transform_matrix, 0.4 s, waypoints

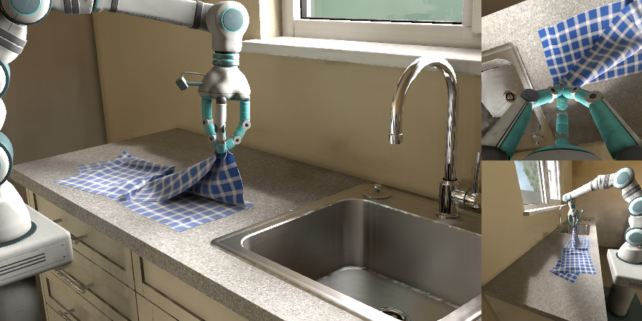R 473 -264 154, -14 -1 -99, 70 71 -10, 0, tips 0 -8 179, 4 9 178, -10 7 175. Camera -367 -1386 538, 60 75 -29, 77 -63 -5
matrix: -0.699 0.701 -0.137 0.473 0.709 0.706 -0.006 -0.264 0.093 -0.101 -0.991 0.154; gripper: 0.000; thumb: 0.000 -0.008 0.179; index: 0.004 0.009 0.178; middle: -0.010 0.007 0.175

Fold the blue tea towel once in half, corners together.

matrix: -0.695 0.696 -0.183 0.564 0.708 0.706 -0.005 -0.261 0.126 -0.133 -0.983 0.161; gripper: 0.021; thumb: 0.000 0.019 0.161; index: -0.023 -0.014 0.152; middle: 0.013 -0.008 0.156
